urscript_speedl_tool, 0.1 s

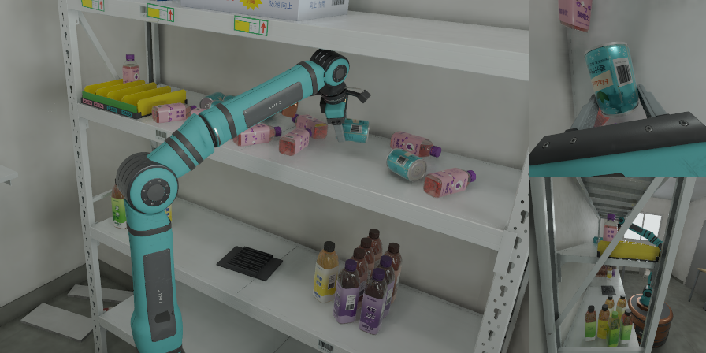R 247 459 1426, 31 87 39, -18 46 -87, 66. Base. Camera 1043, 2 40 92, 100 -5 0

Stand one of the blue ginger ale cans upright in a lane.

speedl(in_tool([-0.027, -0.038, -0.011, 0.11, 0.01, 0.12]), a=5)
rq_move(126)
set_base([0.000, 0.000, 0.00])
